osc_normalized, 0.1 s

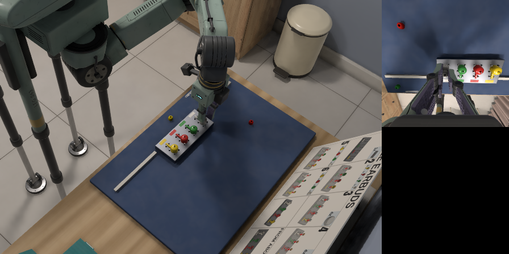R 588 73 71, -4 3 -100, -2 -100 -3, 10. Base. Camera 932 -541 1006, -30 49 -82, 78 62 8

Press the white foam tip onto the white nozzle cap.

[0.000, 0.000, -0.007, 0.000, 0.000, 0.000, 0.87, 0.000, 0.000, 0.000]
